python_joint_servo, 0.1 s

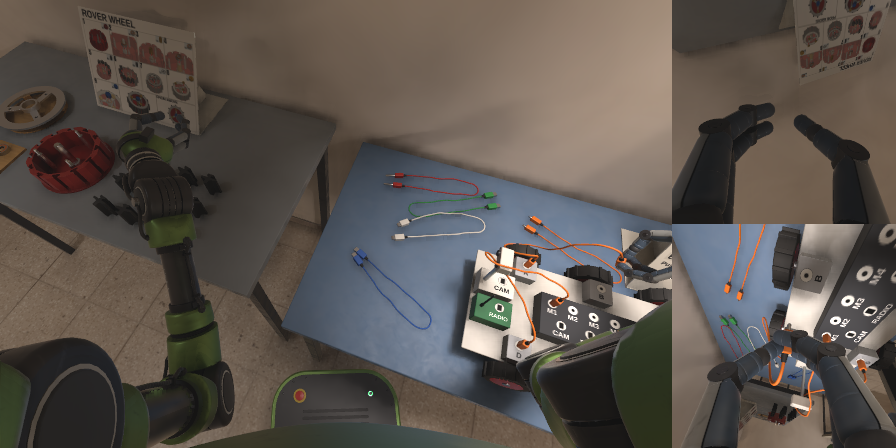R joints 72 19 107 57 -102 146, 349 -608 1037, 26 27 -93, -96 13 -24, 0, tips 0 -9 143, 12 -3 143, -12 14 147. L joints 11 1 124 -40 -38 -87, 647 341 1155, 96 -3 -27, 14 90 40, 21, tips 0 20 145, 12 -18 146, -12 -19 147. Torso joints 658. Base. Head -1 60. Camera 99 -4 1647, 50 -1 -87, -3 -100 0
right.servo_j([1.259, 0.333, 1.865, 0.994, -1.787, 2.542])
right.gripper.move(0.000)
right.move_thumb(0.000, -0.009, 0.143)
right.move_index(0.012, -0.003, 0.143)
right.move_middle(-0.012, 0.014, 0.147)
left.servo_j([0.187, 0.011, 2.156, -0.697, -0.660, -1.511])
left.gripper.move(0.021)
left.move_thumb(0.000, 0.020, 0.145)
left.move_index(0.012, -0.018, 0.146)
left.move_middle(-0.012, -0.019, 0.147)
torso.move(0.658)
base.move(0.000, 0.000, 0.000)
head.move(-0.026, 1.047)

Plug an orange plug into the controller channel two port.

right.servo_j([1.399, 0.231, 1.829, 1.134, -1.772, 2.716])
right.move_thumb(0.000, -0.001, 0.140)
right.move_index(0.012, -0.005, 0.142)
right.move_middle(-0.012, 0.001, 0.142)
left.servo_j([0.187, 0.012, 2.155, -0.698, -0.661, -1.511])
left.move_thumb(0.000, 0.019, 0.146)
